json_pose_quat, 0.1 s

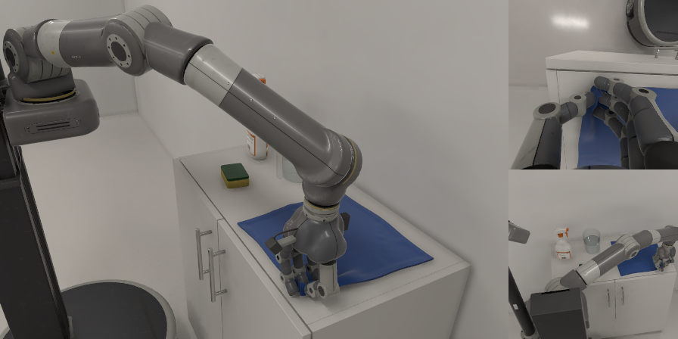R 440 -619 21, 0 9 -100, -1 100 9, 3, tips 0 -9 169, 30 10 174, 0 17 176, -30 10 174. Camera 81 -1112 573, 39 80 -45, 90 -44 0
{"arm": {"position": [0.440, -0.619, 0.021], "rotation": [0.001, 0.007, -0.999, -0.043], "gripper": 0.003, "thumb": [0.000, -0.009, 0.169], "index": [0.030, 0.010, 0.174], "middle": [0.000, 0.017, 0.176], "ring": [-0.030, 0.010, 0.174]}}

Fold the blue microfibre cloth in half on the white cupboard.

{"arm": {"position": [0.440, -0.615, 0.020], "rotation": [0.002, 0.007, -0.999, -0.043], "gripper": 0.000, "thumb": [0.000, 0.001, 0.166], "index": [0.030, 0.006, 0.174], "middle": [0.000, 0.005, 0.174], "ring": [-0.030, 0.007, 0.174]}}
